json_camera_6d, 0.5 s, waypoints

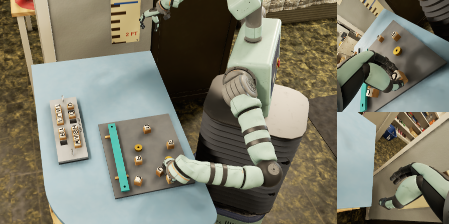R -87 -387 1951, -7 69 72, -95 -27 17, 47, tips 12 10 104, 17 70 105, 4 69 105. L 8 232 1528, -8 69 72, 37 69 -62, 21, tips 13 -23 104, 18 -56 105, 3 -56 105. Base. Camera 1308, 8 -69 -72
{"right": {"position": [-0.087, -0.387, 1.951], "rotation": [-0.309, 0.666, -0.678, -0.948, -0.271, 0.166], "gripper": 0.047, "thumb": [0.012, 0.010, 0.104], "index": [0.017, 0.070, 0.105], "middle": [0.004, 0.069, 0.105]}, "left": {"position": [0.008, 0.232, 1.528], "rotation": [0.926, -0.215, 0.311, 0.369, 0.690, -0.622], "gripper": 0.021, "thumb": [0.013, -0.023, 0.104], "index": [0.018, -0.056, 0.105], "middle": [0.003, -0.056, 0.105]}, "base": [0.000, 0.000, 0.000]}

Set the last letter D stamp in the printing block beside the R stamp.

{"right": {"position": [-0.087, -0.387, 1.951], "rotation": [-0.309, 0.666, -0.679, -0.948, -0.271, 0.166], "gripper": 0.047, "thumb": [0.012, 0.010, 0.104], "index": [0.017, 0.069, 0.105], "middle": [0.004, 0.069, 0.105]}, "left": {"position": [-0.035, 0.187, 1.507], "rotation": [0.854, -0.331, 0.401, 0.515, 0.646, -0.564], "gripper": 0.006, "thumb": [0.015, -0.043, 0.097], "index": [0.017, -0.042, 0.101], "middle": [0.003, -0.049, 0.102]}, "base": [0.000, 0.000, -0.001]}
